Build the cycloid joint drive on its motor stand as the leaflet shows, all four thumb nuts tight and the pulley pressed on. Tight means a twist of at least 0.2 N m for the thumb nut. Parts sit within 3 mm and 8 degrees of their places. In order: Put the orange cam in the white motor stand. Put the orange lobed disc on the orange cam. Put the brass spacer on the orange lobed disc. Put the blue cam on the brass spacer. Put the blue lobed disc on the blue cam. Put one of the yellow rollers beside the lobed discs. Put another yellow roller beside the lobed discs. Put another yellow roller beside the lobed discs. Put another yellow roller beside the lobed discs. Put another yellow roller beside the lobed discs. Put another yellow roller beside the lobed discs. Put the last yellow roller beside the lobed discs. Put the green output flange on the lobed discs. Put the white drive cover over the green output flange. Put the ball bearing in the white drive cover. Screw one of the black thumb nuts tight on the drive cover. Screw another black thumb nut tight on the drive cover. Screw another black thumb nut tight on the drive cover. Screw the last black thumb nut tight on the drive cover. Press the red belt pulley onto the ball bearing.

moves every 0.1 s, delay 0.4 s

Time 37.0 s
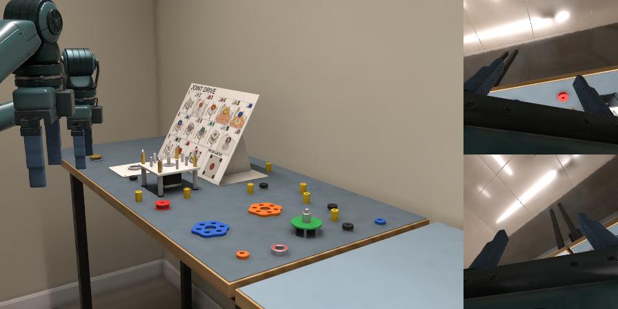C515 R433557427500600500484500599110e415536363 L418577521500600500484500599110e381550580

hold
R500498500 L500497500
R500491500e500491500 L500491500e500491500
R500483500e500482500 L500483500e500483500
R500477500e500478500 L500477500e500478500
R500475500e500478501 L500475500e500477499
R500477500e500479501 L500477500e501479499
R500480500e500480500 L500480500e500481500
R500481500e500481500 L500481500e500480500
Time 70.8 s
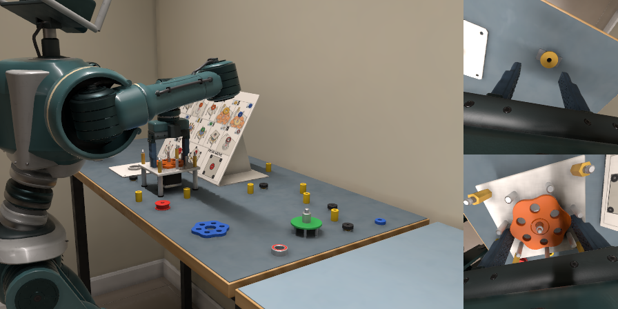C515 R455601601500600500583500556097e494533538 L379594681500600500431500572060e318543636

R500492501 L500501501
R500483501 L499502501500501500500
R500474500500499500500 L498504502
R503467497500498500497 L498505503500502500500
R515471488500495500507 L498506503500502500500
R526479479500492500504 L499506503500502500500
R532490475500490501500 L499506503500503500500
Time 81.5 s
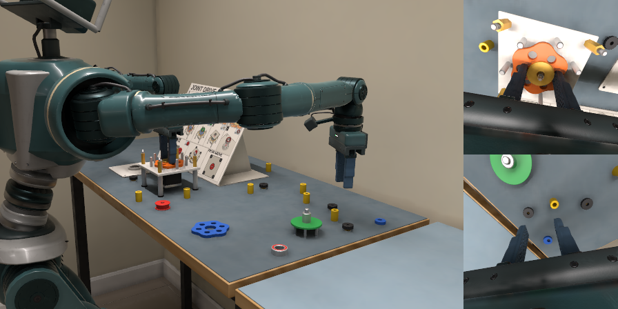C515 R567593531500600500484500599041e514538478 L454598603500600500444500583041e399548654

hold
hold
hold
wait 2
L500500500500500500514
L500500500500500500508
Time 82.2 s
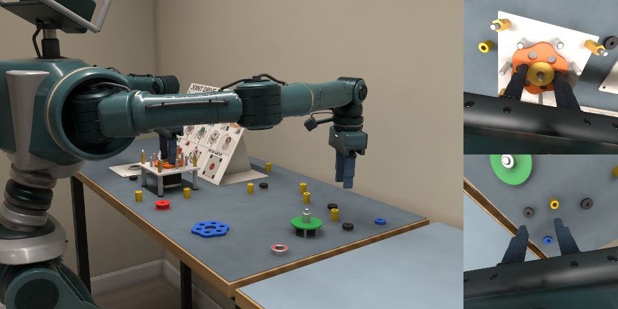C515 R567593531500600500484500599041e514538478 L454598603500600500444500583041e399548654

hold
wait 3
R500498500 L500498500
R500492500e500492500 L500493500e500492500
R500485500e500484500 L500485500e500484500
R500478500e500479500 L500478500e500479500
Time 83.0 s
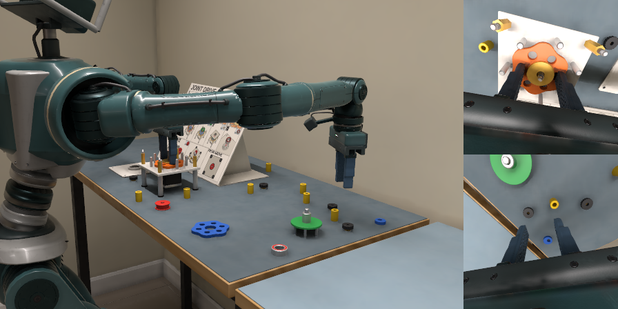C515 R567593531500600500484500599041e514538478 L454598603500600500444500583049e399548654

R500474500e500477500 L500474500e500477500
R500474500e500476500 L500473500e500476500
R500476500e500477500 L500476500e500477500
R500479500e500478500 L500479500e500478500
R500479500e500478500 L500479500e500478500
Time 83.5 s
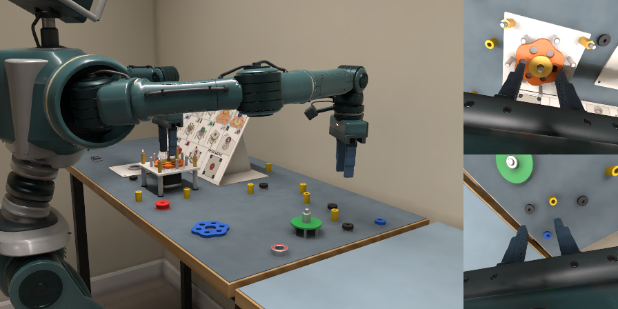C515 R567584531500600500484500599041e514529478 L454589603500600500444500583049e399539654

R500479500e500479500 L500479500e500479500
R500482500e500481500 L500482500e500481500
R500488500e500484500 L500488500e499484499
hold
hold
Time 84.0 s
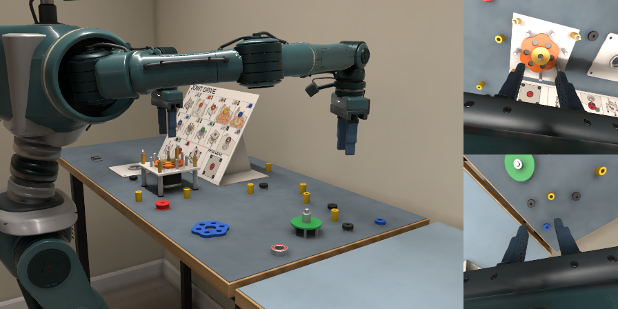C515 R567571531500600500484500599041e514517478 L454576603500600500444500583049e399527654

hold
hold
R500499500
B501499502
B503494512
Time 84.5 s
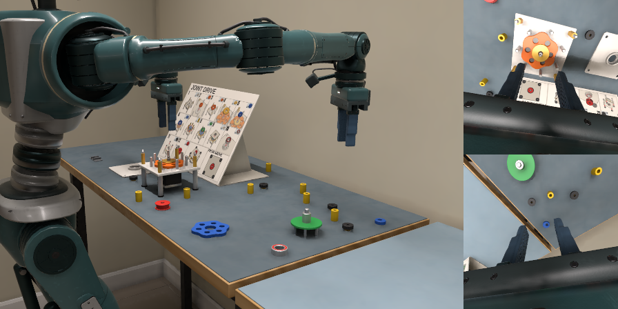C515 R567568531500600500484500599041e514513478 L454574603500600500444500583049e399523654

B508485527
B512478541
B514475546
B513477543
B510483533
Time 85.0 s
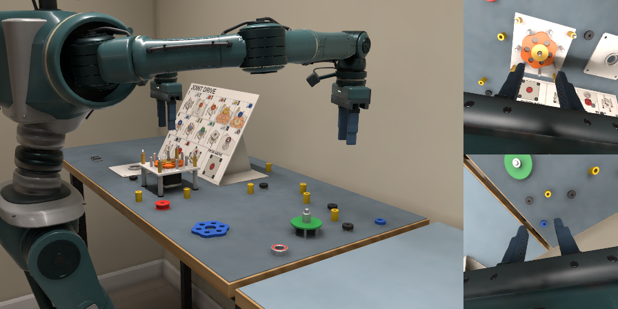C515 R569568536500600500481500598041e518513481 L454573603500600500441500581049e397523653

B505491517
hold
hold
hold
hold
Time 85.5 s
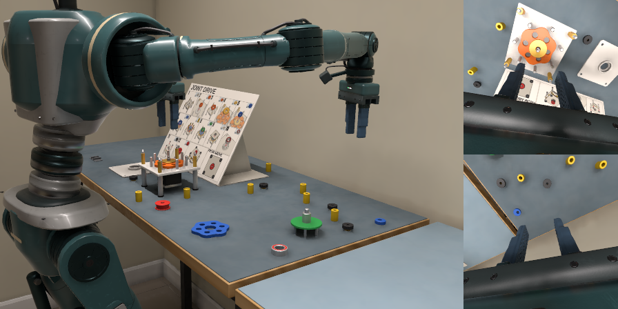C515 R578568554500600500467500595041e534513493 L454574606500600500431500572049e391523647

hold
hold
R504504494 L494500503
R508510488500501500500 L487501508500501500497
R513520478500502500500 L477501516500501500507
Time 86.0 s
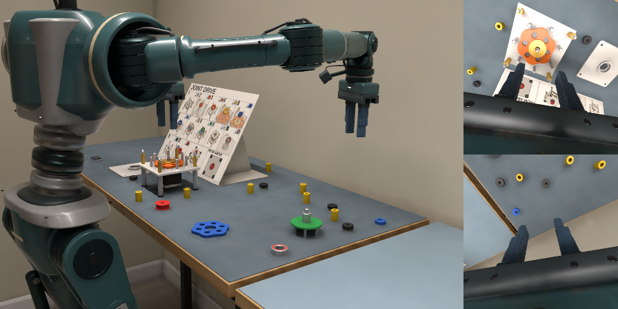C515 R578568554500600500468500595041e534513493 L454573606500600500431500572049e391523647

R517528471500502500500 L469501523500502500507
R519534469500503500500 L465502526
R519537472500503499500 L463502527500502501506
R516539477500503499500 L463501527500502501500
R512541483500503500500 L463502526500502500500
